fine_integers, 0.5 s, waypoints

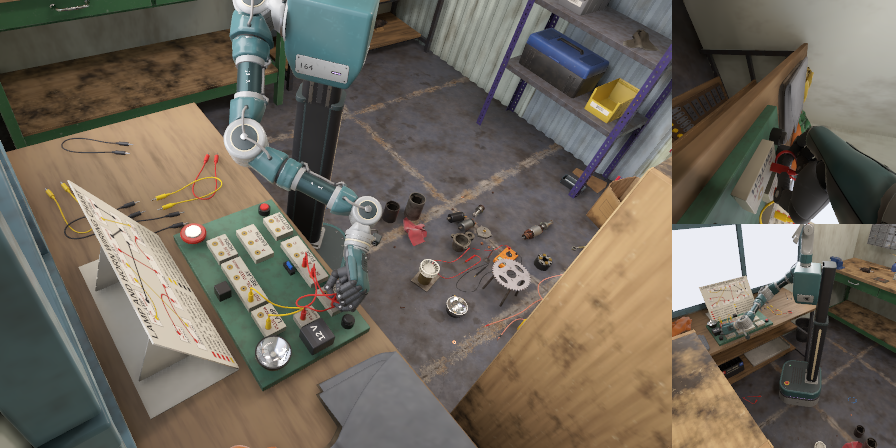R 584 179 836, 56 -56 -61, 71 71 0, 0, tips 16 35 105, 19 55 108, 6 45 63, -10 43 56, -22 42 51. Base. Camera 1211 182 1791, -67 -3 -74, -19 97 14
58399,17926,83564,8629,20835,-4251,0,1640,3486,10544,1860,5493,10849,626,4468,6276,-1029,4283,5611,-2173,4161,5101,0,0,0

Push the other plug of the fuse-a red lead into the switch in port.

58394,17968,83773,8617,20826,-4271,0,1946,4917,9812,2286,3788,9732,623,4422,6342,-1067,4240,5567,-2108,4087,5121,4,-3,-2
